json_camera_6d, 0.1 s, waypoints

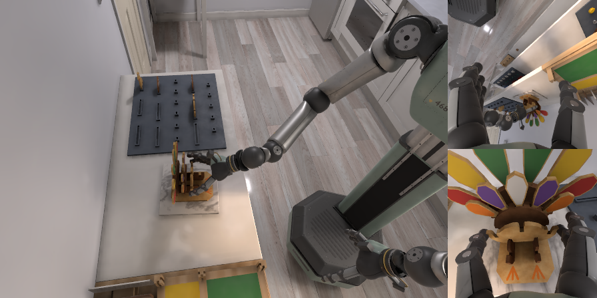R -111 98 982, -89 30 34, -5 -81 58, 116, tips 0 -68 145, 23 79 145, 0 65 147, -23 86 142. L 326 301 749, -34 28 90, -69 57 -44, 126, tips 0 76 145, 23 -74 147, 0 -74 147, -23 -74 147. Base. Camera 954, 4 -58 -81
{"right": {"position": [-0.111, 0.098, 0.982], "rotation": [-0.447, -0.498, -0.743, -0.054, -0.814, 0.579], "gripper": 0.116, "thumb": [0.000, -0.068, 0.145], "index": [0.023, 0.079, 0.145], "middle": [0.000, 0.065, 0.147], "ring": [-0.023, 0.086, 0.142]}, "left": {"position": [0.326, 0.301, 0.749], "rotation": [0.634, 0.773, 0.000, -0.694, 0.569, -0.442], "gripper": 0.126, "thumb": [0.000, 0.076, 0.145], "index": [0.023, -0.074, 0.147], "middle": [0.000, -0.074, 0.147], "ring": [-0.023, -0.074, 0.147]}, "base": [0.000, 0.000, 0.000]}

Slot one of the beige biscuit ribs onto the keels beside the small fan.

{"right": {"position": [-0.111, 0.105, 0.991], "rotation": [-0.455, -0.496, -0.739, -0.055, -0.813, 0.579], "gripper": 0.102, "thumb": [0.000, -0.054, 0.148], "index": [0.023, 0.080, 0.145], "middle": [0.000, 0.043, 0.149], "ring": [-0.023, 0.085, 0.142]}, "left": {"position": [0.327, 0.300, 0.749], "rotation": [0.631, 0.775, -0.004, -0.696, 0.564, -0.444], "gripper": 0.126, "thumb": [0.000, 0.076, 0.145], "index": [0.023, -0.074, 0.147], "middle": [0.000, -0.074, 0.147], "ring": [-0.023, -0.074, 0.147]}, "base": [-0.001, 0.001, 0.000]}
